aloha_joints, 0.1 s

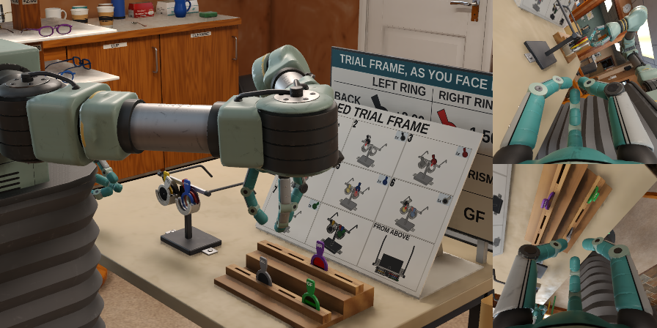R joints 94 66 -90 121 -120 109 21, 402 -318 154, 0 5 -100, -100 2 0, 28, tips 0 -22 147, 19 11 147, -19 11 147. L joints 16 61 -43 116 -48 43 -105, 372 122 104, 15 -98 -11, 3 -10 99, 11, tips 0 14 147, 12 -7 146, -12 -7 146. Torso joints 402. Base. Camera -440 -1166 633, 64 70 -31, 74 -68 0
[0.287, 1.056, -0.755, 2.022, -0.839, 0.757, -1.825, 0.08, 0.000, 0.014, 0.147, 0.012, -0.007, 0.146, -0.012, -0.007, 0.146, 1.649, 1.157, -1.579, 2.116, -2.103, 1.904, 0.372, 0.20, 0.000, -0.022, 0.147, 0.019, 0.011, 0.147, -0.019, 0.011, 0.147, 0.402, 0.000, 0.000, 0.000]

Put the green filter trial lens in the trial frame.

[0.287, 1.056, -0.755, 2.021, -0.839, 0.757, -1.825, 0.08, 0.000, 0.014, 0.146, 0.012, -0.007, 0.146, -0.012, -0.007, 0.146, 1.634, 1.220, -1.613, 2.086, -2.141, 1.892, 0.283, 0.20, 0.000, -0.022, 0.147, 0.019, 0.011, 0.146, -0.019, 0.011, 0.146, 0.402, 0.000, 0.000, 0.000]
